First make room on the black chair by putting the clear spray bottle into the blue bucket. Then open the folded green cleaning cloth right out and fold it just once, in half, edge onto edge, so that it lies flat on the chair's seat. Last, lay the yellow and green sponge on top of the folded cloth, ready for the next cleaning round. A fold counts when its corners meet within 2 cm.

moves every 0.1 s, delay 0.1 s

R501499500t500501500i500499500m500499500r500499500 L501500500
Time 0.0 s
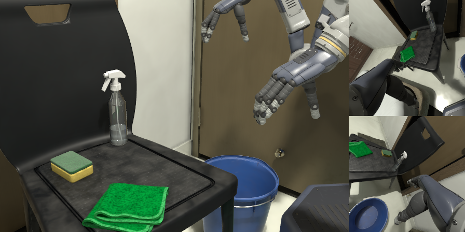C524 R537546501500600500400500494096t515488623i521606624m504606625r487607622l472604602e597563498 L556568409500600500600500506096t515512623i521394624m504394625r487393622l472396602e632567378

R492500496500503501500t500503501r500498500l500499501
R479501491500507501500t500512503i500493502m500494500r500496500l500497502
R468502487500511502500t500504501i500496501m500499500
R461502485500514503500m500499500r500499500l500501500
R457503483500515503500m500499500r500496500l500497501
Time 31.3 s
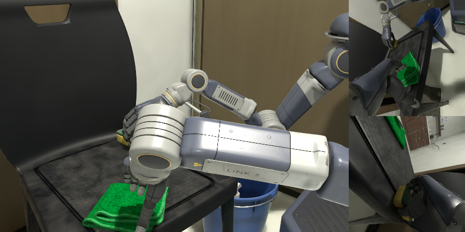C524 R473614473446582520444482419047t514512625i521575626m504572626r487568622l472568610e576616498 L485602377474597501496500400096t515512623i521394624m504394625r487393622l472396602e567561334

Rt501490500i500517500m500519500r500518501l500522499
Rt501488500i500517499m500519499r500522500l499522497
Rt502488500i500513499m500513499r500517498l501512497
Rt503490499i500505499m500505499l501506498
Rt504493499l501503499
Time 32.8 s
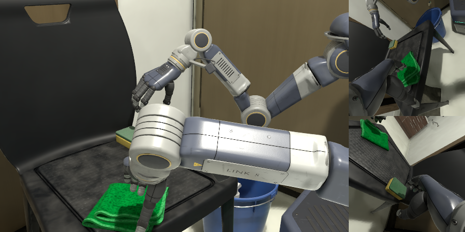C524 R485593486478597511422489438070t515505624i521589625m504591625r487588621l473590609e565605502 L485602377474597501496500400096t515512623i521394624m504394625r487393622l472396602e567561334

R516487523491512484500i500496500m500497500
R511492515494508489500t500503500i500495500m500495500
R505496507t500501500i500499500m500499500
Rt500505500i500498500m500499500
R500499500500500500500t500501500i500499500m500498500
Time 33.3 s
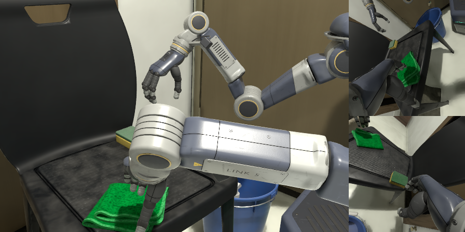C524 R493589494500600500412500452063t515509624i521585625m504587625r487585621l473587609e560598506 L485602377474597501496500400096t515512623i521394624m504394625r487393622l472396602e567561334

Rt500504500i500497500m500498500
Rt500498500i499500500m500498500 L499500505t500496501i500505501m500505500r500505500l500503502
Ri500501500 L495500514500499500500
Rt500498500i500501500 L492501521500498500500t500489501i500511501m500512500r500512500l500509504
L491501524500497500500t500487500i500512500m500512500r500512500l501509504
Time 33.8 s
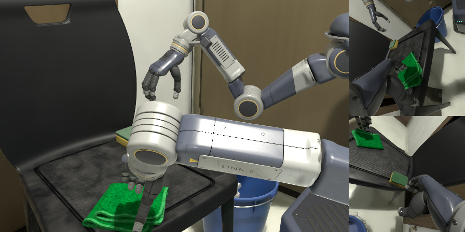C524 R492589494500600500412500452060t515510624i521584625m504585625r487585621l473587609e560598506 L483603381474597501497500400094t515508624i521400625m504399625r488398622l472399604e566561336

L490501524t500488500i500511500m500512500r500512500l501507503
L490501524500498501500t500489500i500510500m500512500r500512500l500509503
L491504520t500487500i500511500m500512500r500512500l500515502
L493510513500499500500t500487500i500511500m500512500r500512500l500514501e492500513
L495511507t500497500i500501500m500501500r500505500l500505500
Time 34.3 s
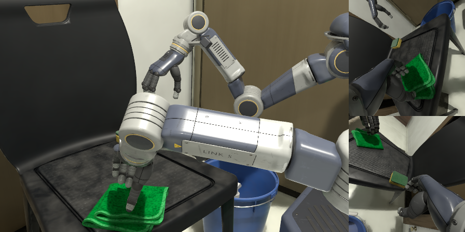C524 R492589494500600500412500452060t515510624i521584625m504585625r487585621l473587609e560598506 L478605393474597500501500400053t515487625i521419626m504419625r488419622l473418610e561562344

Lt501485498i500507499m500504499r500504500l500503500
Lt500498500i500504500m500503500
L501499500t500497500i500504500m500503500
Lt501485496i500510498m500507499
L501500500t500502500i501500500m500501500
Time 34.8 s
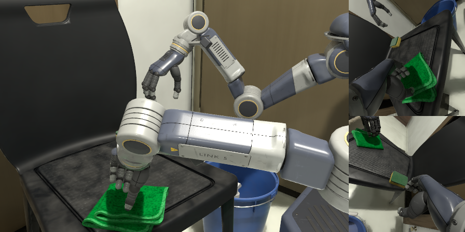C524 R492589494500600500412500452060t515510624i521584625m504585625r487585621l473587609e560598506 L477607394474597500501500400038t515478624i521426625m504425625r488425622l473423610e560562346

Lt499506501i500497501
L500500499i500495501
hold
L501499500
hold
hold
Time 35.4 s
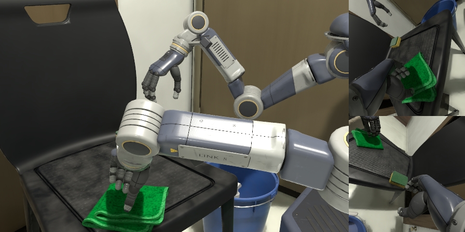C524 R492589494500600500412500452060t515510624i521584625m504585625r487585621l473587609e560598506 L477607394474597500501500400040t515481624i521426625m504426625r488425622l473423610e560562346

L499505500
L497511501
L497512501
L499509500
L501508500
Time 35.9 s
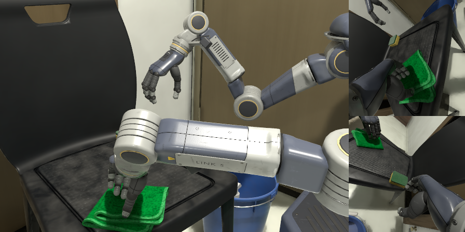C524 R492589494500600500412500452060t515510624i521584625m504585625r487585621l473587609e560598506 L475612394474597500501500400040t515481624i521426625m504426625r488425622l473423610e559564348

L501507500
L501504500
Li500499500
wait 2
L501501499t501500500
L501500499i500498501
hold
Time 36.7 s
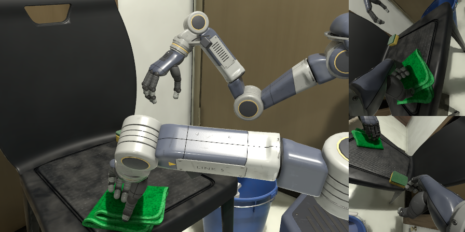C524 R492589494500600500412500452060t515510624i521584625m504585625r487585621l473587609e560598506 L476613394474597500501501400040t515481624i521426625m504426625r488425622l473423610e559565348

hold
Li501498500
hold
Lt500496500i500505500m500504500r500504500l500503500
L501501500t500495500m500505500r500505500l500504500
Lt500495500i500505500m500505500r500505500
Lt500495500i500506500m500505500r500505500l500504500
Lt500496500i500506500m500505500r500505500l500504500
Lt500495500i500507500m500505500r500505500l500505500
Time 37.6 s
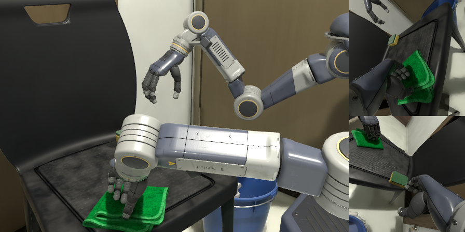C524 R492589494500600500412500452060t515510624i521584625m504585625r487585621l473587609e560598506 L476613395474597500501501400029t515475625i521430626m504432625r488431622l472428610e559565348

Lt500495500i500507499m500505500r500505500l500505500
Lt500495500i500507499m500505500r500505500l500506500
L501500500t500495500i500507500m500505500r500505500l500506500
L501492503t500494500m500505500r500505500l500506500
L501482506t500494500i500506500m500505500r500505500l500506500
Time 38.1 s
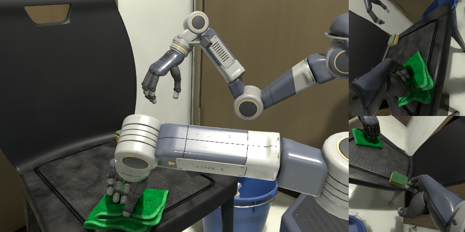C524 R492589494500600500412500452060t515510624i521584625m504585625r487585621l473587609e560598506 L476613395474597500501500400015t515470625i521439626m504440625r488439622l472437610e559565348

L502478508t500493499i500508499m500505500r500505500l500506500
L502479507t500492499i500508499m500506500r500505500l500506500
L501487504t500494499i500509498m500506499r500506500l501506500
L501495502t500496499i500505499m500507499r500506500l501506500
Lm500507499r500506500l500505499
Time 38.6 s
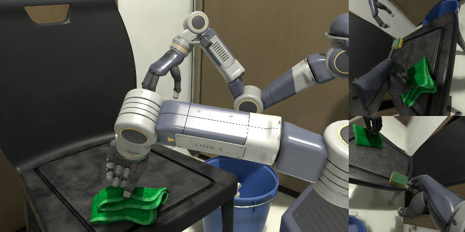C524 R492589494500600500412500452060t515510624i521584625m504585625r487585621l473587609e560598506 L476604398474597500501500400007t515467626i521445627m504446626r488447622l472446610e558561349

Lt500492498i500505499m500502499
Lt501485496i499508497m500503498
Lt502478494i499512496m501504497
Lt502475492i499513495m501506497
hold
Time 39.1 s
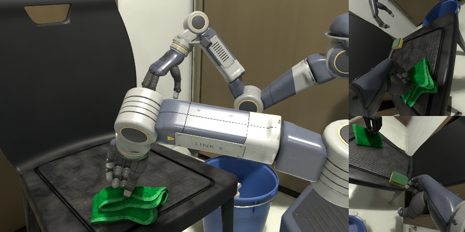C524 R492589494500600500412500452060t515510624i521584625m504585625r487585621l473587609e560598506 L476604398474597500501500400005t515467626i521446627m504448626r488453622l472451609e558561349

Lt502476492i498514495
hold
Lm500507496
Li500515494m500508496
Lt502476491i500516494
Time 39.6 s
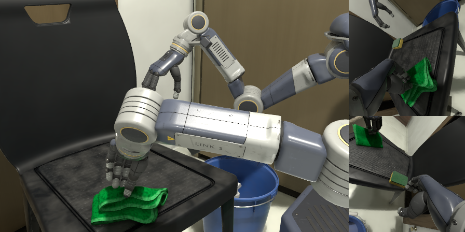C524 R492589494500600500412500452060t515510624i521584625m504585625r487585621l473587609e560598506 L476604398474597500501500400004t515465626i520445627m504448626r488453622l472451609e558561349

hold
hold
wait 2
L500506497
L500512493t503466485i497521491m501510495
L500515492t505456476i497527487m502513493e501505499
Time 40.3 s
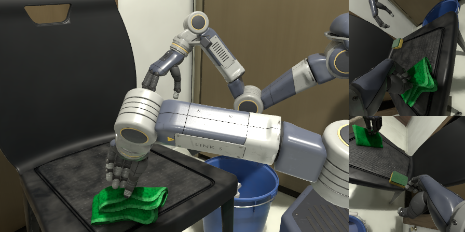C524 R492589494500600500412500452060t515510624i521584625m504585625r487585621l473587609e560598506 L476605398474597500501500400004t515465626i522445627m503448626r488453622l472451609e558562349

L500515493t505455476i496527487m502513493
L501514495
L501511498t504456476i497524489
L501506499t502469485i498516493m496505496r499493501l498493502
Lt499497496i499494499m496489499r499479502l498483502
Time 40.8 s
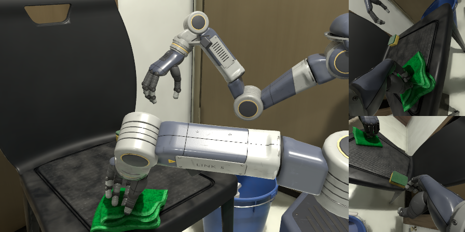C524 R492589494500600500412500452060t515510624i521584625m504585625r487585621l473587609e560598506 L476612395474597500501500400002t517464626i522445627m508449626r488453622l472451609e559565348

Lt498518499i499481499m498481500r499474500l500476501
L501503500t499521500i498481499m499478500r501482499l502478499
Lt500521500i499481498m499484500r501492498
Lt500513499i499486498m499493499r501495499
Lt500502500i499489499
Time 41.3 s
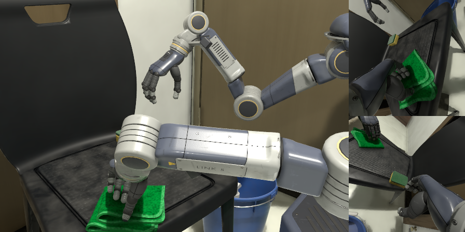C524 R492589494500600500412500452060t515510624i521584625m504585625r487585621l473587609e560598506 L476613394474597500501500400042t515482624i521427625m504425625r487427622l472423610e559565348

L501498500t500496500i500495500m500502500r500499500l500501500
L501488498t501488500i501502501m500501500r500502500l500503500
L500478494t501478496i501511500m500504499
L500477488t503468491i500519498m500507498r500502500
L500482484t504465486i500522496m500511497r500503500l501503500
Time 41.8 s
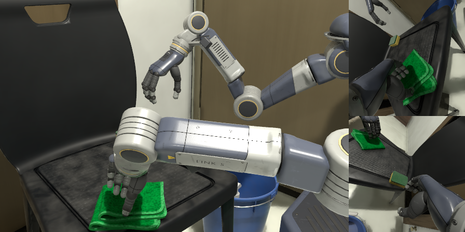C524 R492589494500600500412500452060t515510624i521584625m504585625r487585621l473587609e560598506 L475609393474597500501500400036t516474623i521423625m504425625r488426622l472424610e559563347

L500490489t499512504i500500501m500503501r500504500l501504500
Lt498515507i500496502
Lt497524508i500493503
Lm500499501
L502500500t499501501i500502500m500503500r500504500l500504500
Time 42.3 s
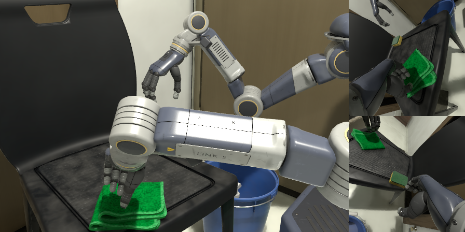C524 R492589494500600500412500452060t515510624i521584625m504585625r487585621l473587609e560598506 L475604389474597500501500400022t516468623i521432625m504431625r488430622l473428610e559561347

L504505498505500500500t500497500i500506500m500504500r500505500
L505511497511500499500m500505500r500505500l500504500
L506516496514500498500t501496499i500501500m500501500l500503500e506518495
L507519496514500498500t501489497i500504498m500502499
L505517498509500499500t500499500i500502500m500501500
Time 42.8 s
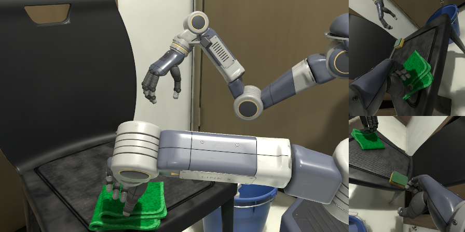C524 R492589494500600500412500452060t515510624i521584625m504585625r487585621l473587609e560598506 L477608388476596513501514401019t515469624i521436625m504435625r488436622l473433610e561566344

L503514500t500496499i500505499m500502500
Lt501492497i500507498m500503499r500506500l500506500
L501502500t500505502i500497501m500500501r499500500l500500499
Lt500510503m500499501r500499500
L501501499500500500500t499512503i501494502r500497500l500497500
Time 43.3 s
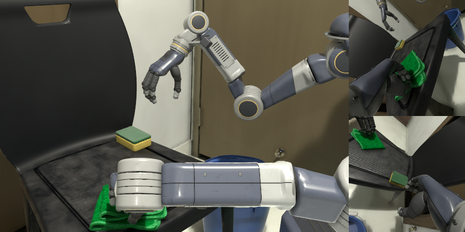C524 R492589494500600500412500452060t515510624i521584625m504585625r487585621l473587609e560598506 L478614388477595521501522402007t516461622i521441624m504438625r487439622l473437609e562571344

Lt500510502i501495501
Lt500510502i501495501
Lt500510502
Lt500510502
hold
Lt501511501i500497500m500499500r500499500l500499500
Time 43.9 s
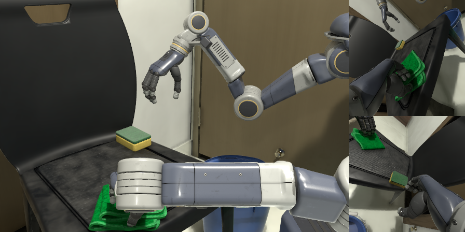C524 R492589494500600500412500452060t515510624i521584625m504585625r487585621l473587609e560598506 L478614388477595521501522403017t514468624i522435626m504437625r487436622l473434609e562571344

L500503503497499500500t501519501i499489500m500491500r500492500l500492500
L500503507493498499500t501514501i499494500m500498500r500498500l500498500
L500503509492498499500t501521500i499489499m500492500r500492500l500492500
L500503509493499500500t502517500i500492499r500495500l500497500
L500503510495499500500t502521499i500487499m500490500r500490500l500490500
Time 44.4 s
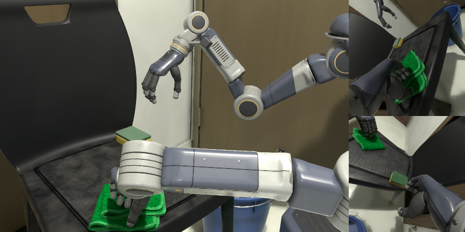C524 R492589494500600500412500452060t515510624i521584625m504585625r487585621l473587609e560598506 L478614391477596513503514401039t514481624i520426625m504429625r487429622l472427610e562570344

L500503510497499499500t502515499m500494500r500495500l500490500
L500503509498499499500t503520498i500486499m500490500r500490500l500489499
L500502509498499500500t503516498i501488499r500492500l500492499
L500502509t504521497i501481498m500484499r500486500l501492499
L500502509499500500500t504524495i501476497m500476499r500481500l500488496
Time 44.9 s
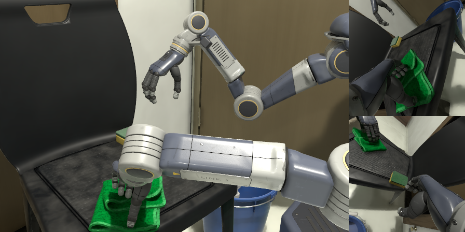C524 R492589494500600500412500452060t515510624i521584625m504585625r487585621l473587609e560598506 L478614397477597507504508400077t515504623i521408624m504416625r487416622l472412609e561569346

L500502506t503522494i501479496m500471498r500481500l500488495
L500501502t502511497i500491498m500487499r500494499l500495498
L501493500i500505502r500498499l499493497e498493500
L501483501t499491503i499510504m500505501r500502500l499498499
L500479497500499500500t498471508i499518506m500510502r500502500
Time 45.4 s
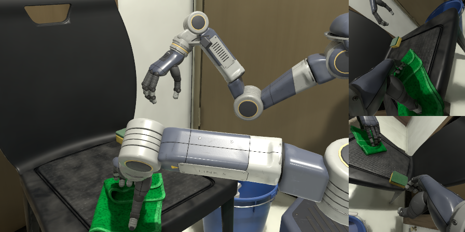C524 R492589494500600500412500452060t515510624i521584625m504585625r487585621l473587609e560598506 L477612399477597506504507400096t518523619i521389622m504391624r487398621l472400605e560567347

L499482489t499456508i499522506m500513502
L499485485499500500500t498491501i500507500m500504500r500504500l500504502
L499487485t499501497i501505498m500508499r500511500l500511504
L500491490t499506497i501501497m500510499r500512500
L500496496t500495499i500508499m500512500r500510500l500503501
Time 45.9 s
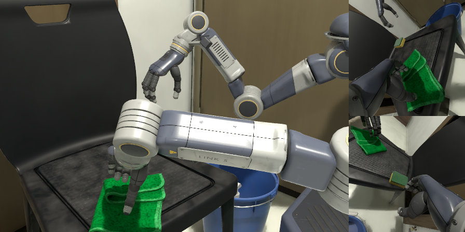C524 R492589494500600500412500452060t515510624i521584625m504585625r487585621l473587609e560598506 L477604393477597505505506400074t515496625i521409626m504405625r487408622l472409609e560562346

Lt500496500i500505500m500505500l500502500
Lt500499500i500502500
Li500501500m500501500
L500504496t500492500i500510500m500509500r500509500l500508500
L497511489t500489500i500513500m500512500r500512500l500512500
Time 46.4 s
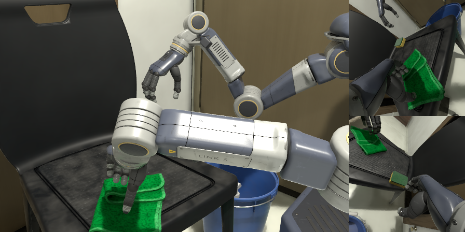C524 R492589494500600500412500452060t515510624i521584625m504585625r487585621l473587609e560598506 L476604392477597505505506400063t515493624i521415625m504413625r487415622l472414609e560562346

L496517486t500489500i500512500m500512500r500512500l500511500
L496520488t500491500i500505500m500505500r500505500l500504500
L497519492t500497500i500503500m500505500r500503500l500503500
L500515497t500497500
L501509500t500493498i500504499
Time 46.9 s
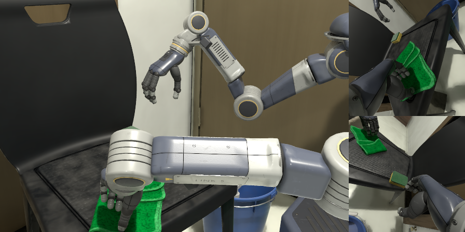C524 R492589494500600500412500452060t515510624i521584625m504585625r487585621l473587609e560598506 L474614386478597505505506400036t515479625i521429625m504428625r487428622l472426609e559566348

Lt501484496i500509498m500504499r500506500l500505500
Lt502482496i500510498m500505499l500505500
Lt502489498r500505500l501505500
Lt500499500i500503500r500504500l501504500
Lt500504502i500500501m500501500r500504500l500504500
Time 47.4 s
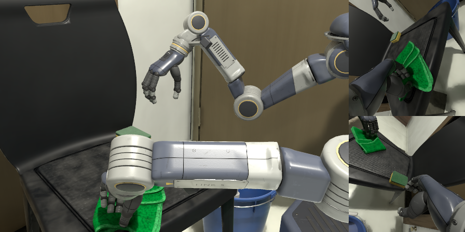C524 R492589494500600500412500452060t515510624i521584625m504585625r487585621l473587609e560598506 L474615386477597505505506400011t516462621i521438623m504434624r487435622l472433609e559567348

Lt500506502r500504500l500503500
Lt500505502i500499501l500503500
Lt500505502m500501501r500502500
Lt500503501
Lt500497499i500502500m500503500r500502500l500501500
Lt501491498i500506499m500504499l500502500
Lt501490498m500504499
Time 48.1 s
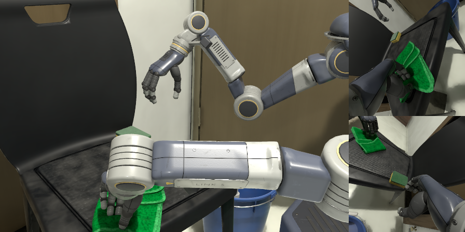C524 R492589494500600500412500452060t515510624i521584625m504585625r487585621l473587609e560598506 L474614386477597505505506400014t515466623i521439624m504436625r487441622l472438609e559567348

Lt501492498i500505499m500503499r500501500l500502500
Lt501494498i500505499m500503499r500502500l500502500
Li500506499r500503500l500502500
Lt501494498
Lm500502500l500501500
Lt501493498i499506498l500501500
Lm500503500r500501500l500501500
Lt501492498l500501500
L501502499i500507498r500501500l500501500
L501501499m500503499r500501500l500501500
L502493504500500500500t501492497r500501500l500501500
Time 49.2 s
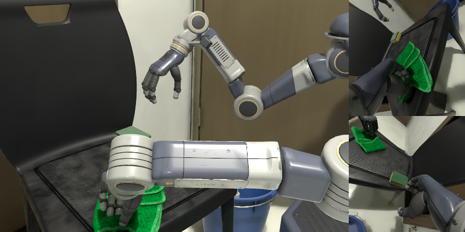C524 R492589494500600500412500452060t515510624i521584625m504585625r487585621l473587609e560598506 L474614386477597505505506400005t515461623i521442625m504441625r487445622l472443609e559567348

L503483509501500500500t501491497i500508498r500501500e501490497
L504471515503500501500l500501500
L505463518504500501500r500501500
L505460519504500501500m500503499
L505461520504501501500l500501500
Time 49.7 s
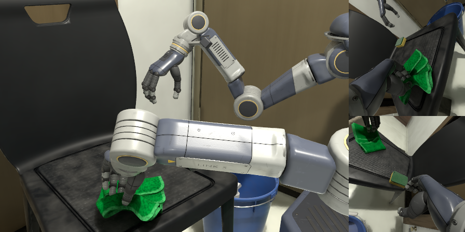C524 R492589494500600500412500452060t515510624i521584625m504585625r487585621l473587609e560598506 L475603392476597509505510401004t516461623i521443625m504442625r487446622l472445609e560562346

L505462522504501501500t501490497i499508497r500501500
Re500500500 L505463523504500501500e498485504
L505464524505501501500e499486505
L506465525505501501500e497488507
L506466527505501501500e498491508
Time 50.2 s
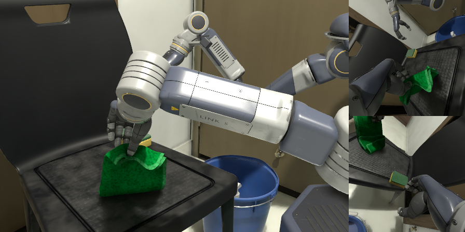C524 R492589494500600500412500452060t515510624i521584625m504585625r487585621l473587609e560598506 L478582405475595516503518402004t515461623i521442625m504442625r487447622l472445609e559555347

L506467528506501501500m501503499e497490509
L506469529506501501500
L506469529506501501500
L506469530506501502500
L506471529505501501500
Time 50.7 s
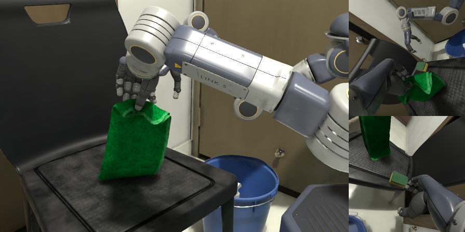C524 R492589494500600500412500452060t515510624i521584625m504585625r487585621l473587609e560598506 L481564421474593527501528404004t515461623i521442625m504442625r487448622l472445609e557549352

L507472528504501501500
L506474527504500501500e497488514
L505477527503500501500e497487516
L505480528e497489519
L505483525501500500500e497490518
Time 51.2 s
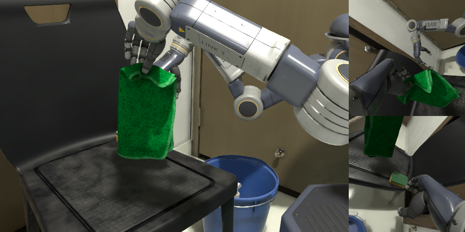C524 R492589494500600500412500452060t515510624i521584625m504585625r487585621l473587609e560598506 L484550437473590534500535406004t515461623i521442625m505442625r487448622l472445609e555542360

L505486522
L503491513
L502496504
R501499499
hold
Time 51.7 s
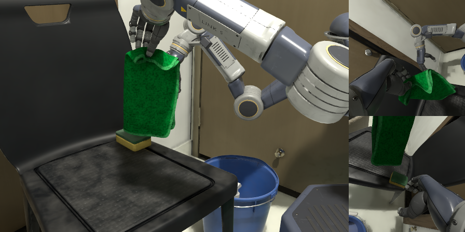C524 R492589494500600500412500452060t515510624i521584625m504585625r487585621l473587609e560598506 L485544447473590534500536407004t515461623i521442625m505442625r487448622l472445609e554538367

hold
hold
hold
hold
hold
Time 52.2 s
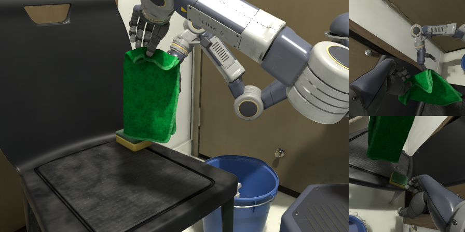C524 R492589494500600500412500452060t515510624i521584625m504585625r487585621l473587609e560598506 L485544447473590535500536407004t515461623i521442625m505442625r487448622l472445609e554539367

hold
hold
L501499500
hold
hold
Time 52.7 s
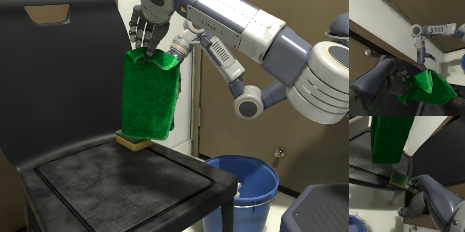C524 R492589494500600500412500452060t515510624i521584625m504585625r487585621l473587609e560598506 L485544447473590535500536407004t515461623i521442625m505442625r487448622l472445609e554539367

hold
hold
hold
hold
hold
